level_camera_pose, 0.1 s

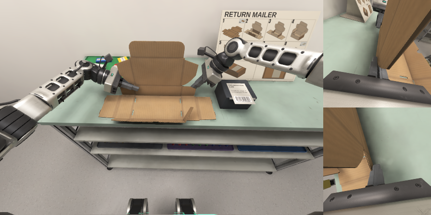R 145 396 432, -50 86 6, 13 1 99, 0. L -112 393 423, 91 41 -3, -3 -1 -100, 2. Base. Head 0 52. Camera 443, 0 78 62, 100 0 0
R536599358450586506513501599000 L472598356591541497497499400002 B500500500 E500500

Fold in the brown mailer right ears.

R534600350453587518537500593000 L472598356591542497497500400000 E501500
